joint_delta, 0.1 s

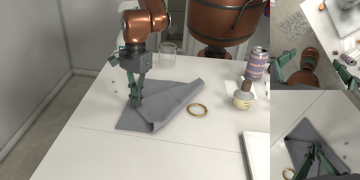R joints 55 111 -83 87 111 -55 56, 376 -806 30, 11 -7 -99, -94 -32 -8, 3. L joints 110 42 -76 83 -69 96 -115, 510 -1 272, 0 0 -100, 0 -100 0, 138. Torso joints 408. Camera 970 -1164 571, -70 42 -58, 52 85 -2

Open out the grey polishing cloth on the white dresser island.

R519507525498492456508497 L500501500501500500500500
